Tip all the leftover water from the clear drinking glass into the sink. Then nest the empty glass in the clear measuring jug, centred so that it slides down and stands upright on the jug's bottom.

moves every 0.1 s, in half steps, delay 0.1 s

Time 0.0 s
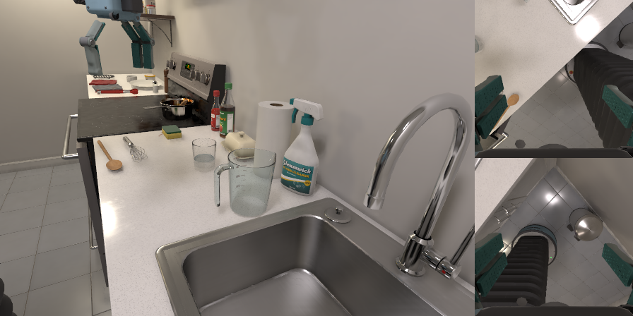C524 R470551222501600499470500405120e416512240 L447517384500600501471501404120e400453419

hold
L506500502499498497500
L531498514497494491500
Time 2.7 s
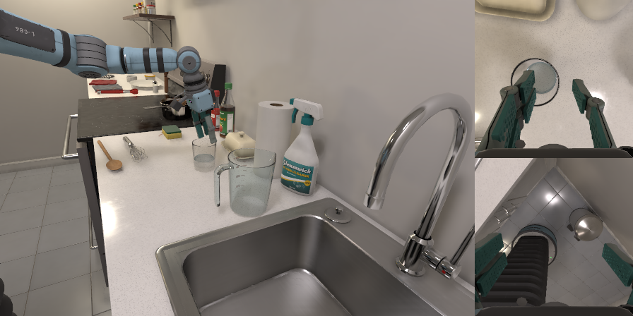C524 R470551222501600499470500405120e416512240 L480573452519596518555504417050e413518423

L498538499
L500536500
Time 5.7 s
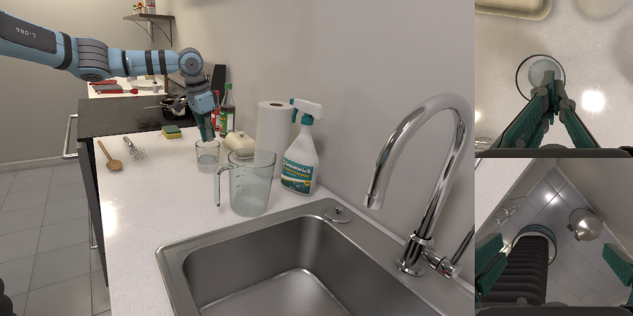C524 R470551222501600499470500405120e416512240 L481572450519597517555504416000e414518422

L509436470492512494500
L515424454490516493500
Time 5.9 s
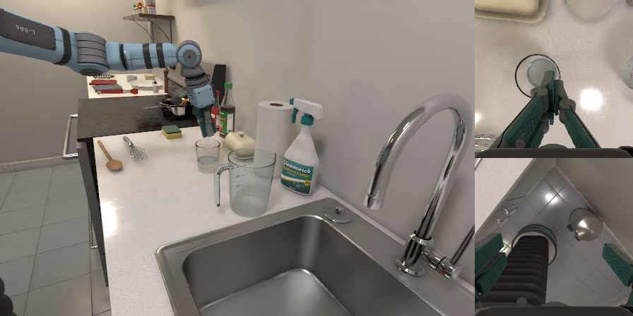C524 R470551222501600499470499405120e416512240 L482566448521597515552502415000e412515424

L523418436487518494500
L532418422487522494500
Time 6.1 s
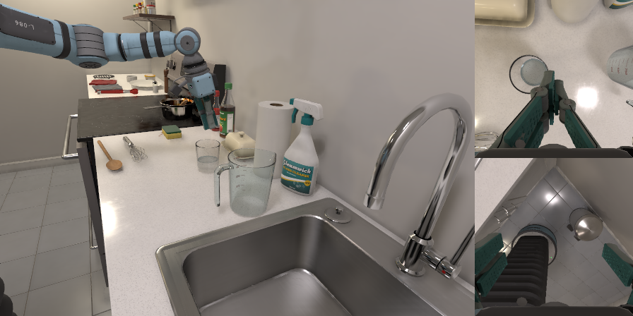C524 R470551222501600499470499405120e416512240 L484558443524596511547498412000e411511426

L499504502500500500500
L485540536505490503500
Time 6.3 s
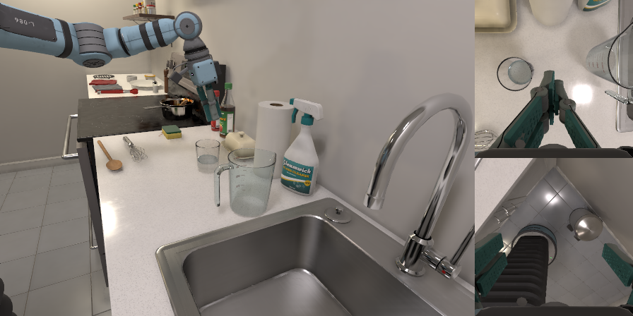C524 R470551222501600499470500405120e416512240 L486553438525596508543496410000e413510425

hold
hold
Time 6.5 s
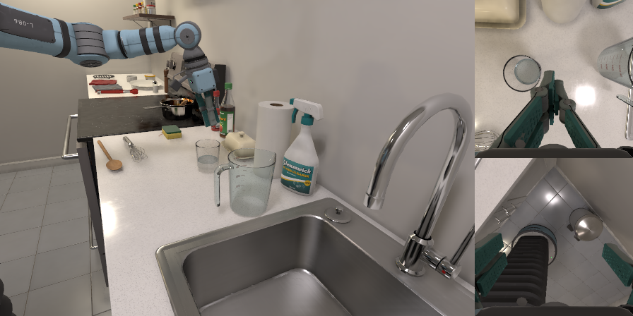C524 R470551222501600499470500405120e416512240 L484556441524597509545497411000e412510426

hold
L497506501502500501540
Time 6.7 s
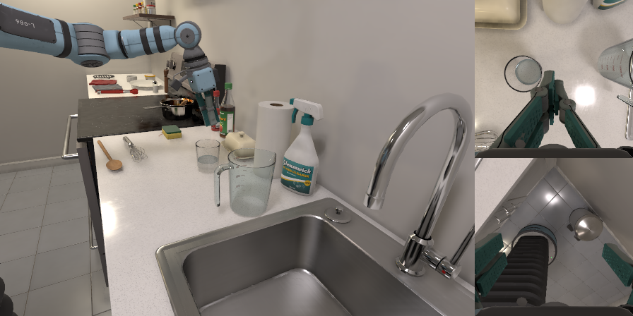C524 R470551223501600499470499405120e416512240 L484556441524597509545497411000e412510426

L497518505502500501540
L495534514503500502540
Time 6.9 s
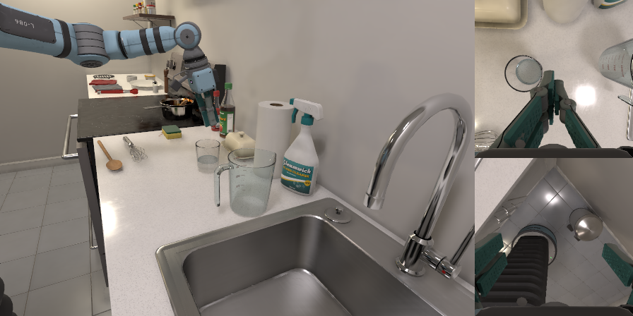C524 R470551222501600499470500405120e416512240 L484558442524597510545498411010e412511426

L494546520506502502540
L493554524508502503500
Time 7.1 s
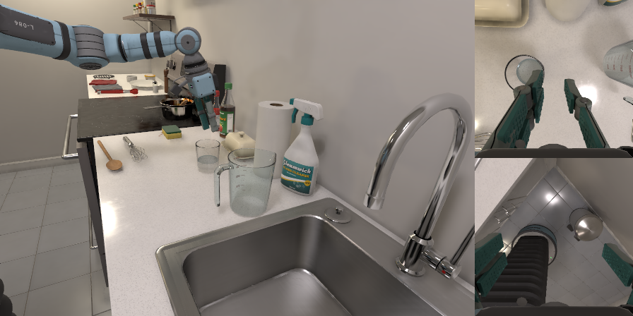C524 R470551222501600499470500405120e416512240 L484561443523597511545499411039e412512425

L495556525508502503500
L497554522508500503500
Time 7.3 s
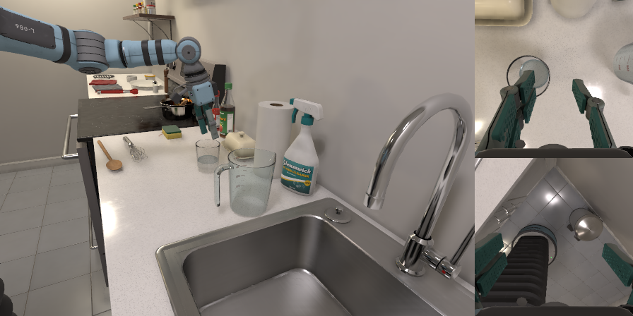C524 R470551222501600499470500405120e416512240 L483569446522597513544502410050e412516424

L496552517508500503500
L498550510
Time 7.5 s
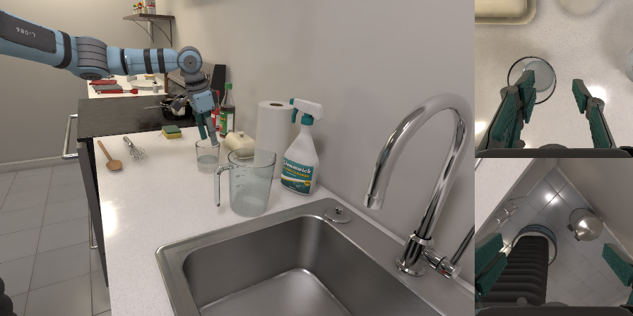C524 R470551222501600499470500405120e416512240 L482574448521597515544505410050e413519422

L500544507
L501532503
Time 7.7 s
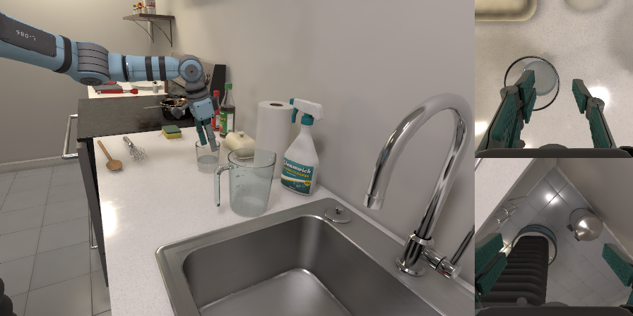C524 R470551222501600499470500405120e416512240 L482579449521597516544505410050e414522420

L500520500502500501500
hold
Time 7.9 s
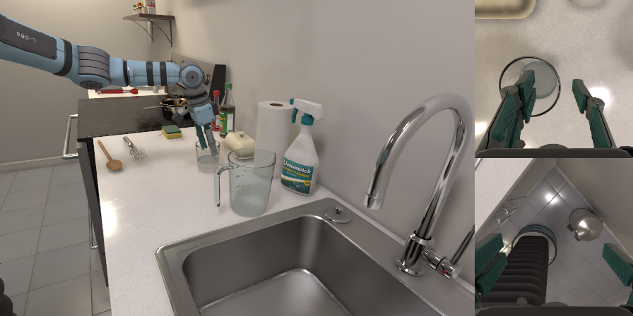C524 R470551222501600499470500405120e416512240 L482582449520597516544506410050e415523419

L500502500
hold
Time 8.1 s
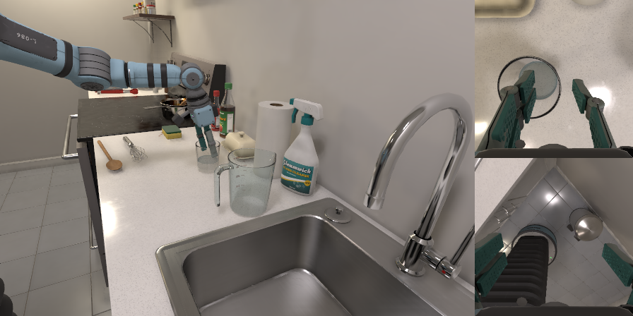C524 R470551222501600499470500405120e416512240 L482582449520597516544506410050e415523419

L500500500500500500460
L500500500500500500460
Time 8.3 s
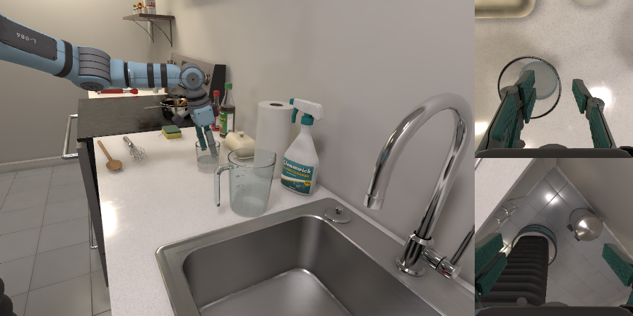C524 R470551222501600499470500405120e416512240 L482582449520597516544506410048e415523419

L500498500501500498460
L500498500501500498465
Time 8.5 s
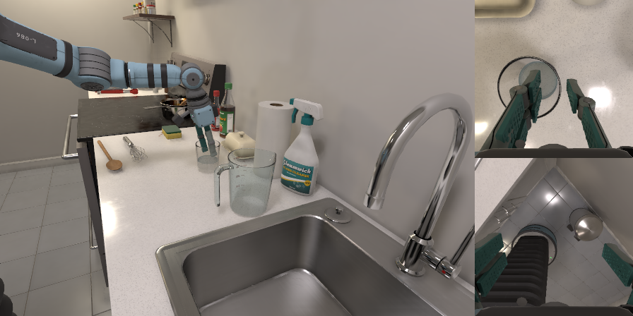C524 R470551222501600499470500405120e416512240 L482582449520597516544506410016e415523419

hold
hold
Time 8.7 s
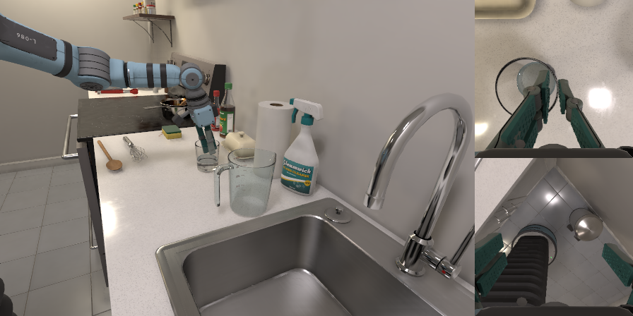C524 R470551222501600499470500405120e416512240 L482582449521596517544506410011e415523419

hold
L498492499
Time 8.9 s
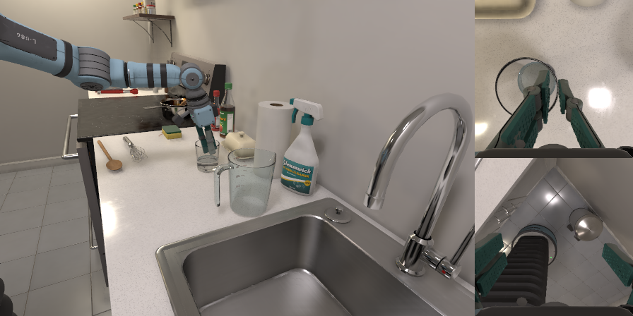C524 R470551222501600499470500405120e416512240 L483582449520596516544506410011e415523419

L498482499
L499468497500500500500
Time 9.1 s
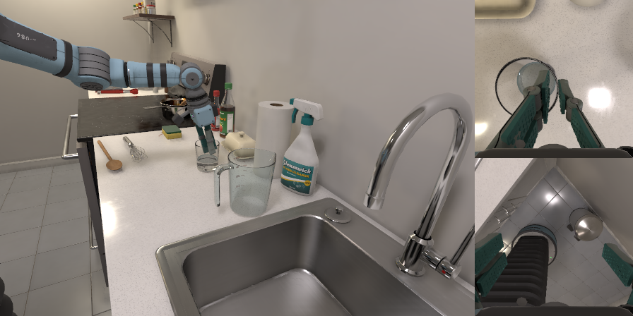C524 R470551222501600499470499405120e416512240 L482581449520597516544506410011e415523420

L499460494
L498464496500500500500
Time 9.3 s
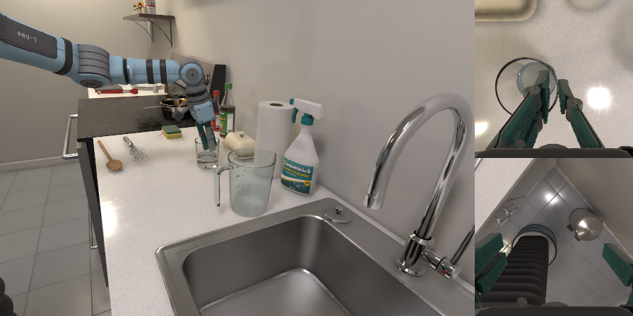C524 R470551222501600499470499405120e416512240 L482577449520597516544506410011e414520421

L499472497
L498484499
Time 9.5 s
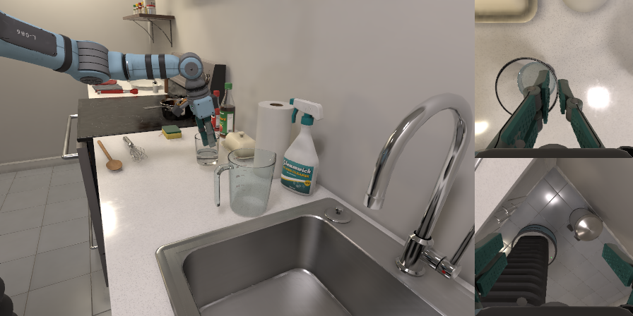C524 R470551222501600499470499405120e416512240 L482574448520597516544505410011e414519422

hold
hold
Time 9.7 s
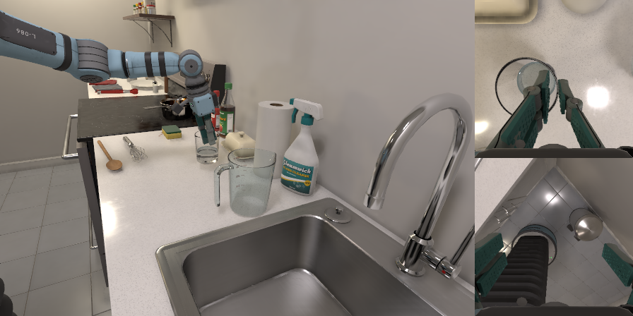C524 R470551222501600499470499405120e416512240 L482574448521597516544505410011e414519422

L501490498500500500500
L502480494
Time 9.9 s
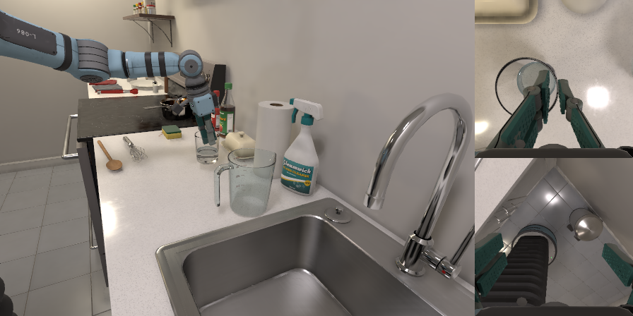C524 R470551222501600499470499405120e416512240 L482574448520597516544505410011e413519422

L502462490498504499500
L503444482497506498500
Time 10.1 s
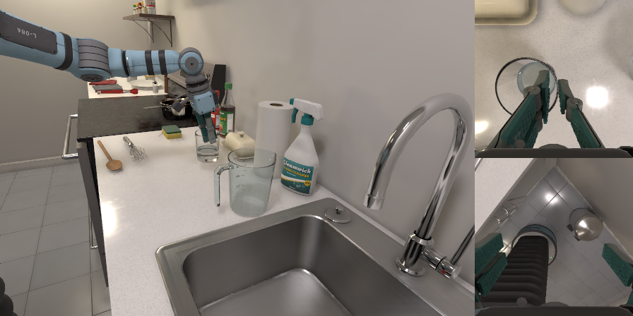C524 R470551222501600499470499405120e416512240 L483570447521597515543504410011e413517423

L508426471493510495500
L512414458490514493500
